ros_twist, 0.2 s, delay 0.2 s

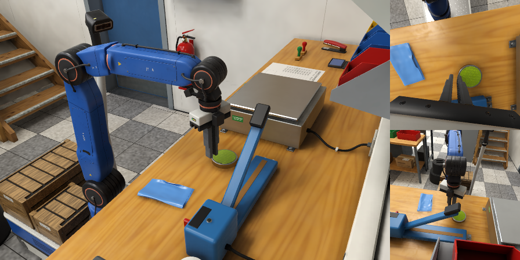R 791 -13 925, 1 0 -100, 32 95 1, 13. Camera 1227 -770 1559, -47 71 -53, 85 52 -5

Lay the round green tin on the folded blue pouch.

twist: {linear: {x: 0.027, y: 0.087, z: -0.006}, angular: {x: -0.02, y: 0.01, z: 0.00}}
gripper: {position: 0.093}
